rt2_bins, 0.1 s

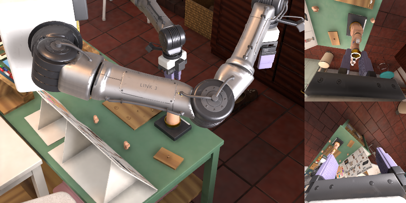R 590 -122 560, 0 0 -100, 0 -100 0, 94. L 396 145 267, 2 -5 -100, 82 57 -1, 22. Camera 157 -1083 1350, 9 71 -69, 99 -14 -2

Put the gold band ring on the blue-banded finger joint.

0 128 128 128 128 128 128 0 128 128 128 128 128 128 252
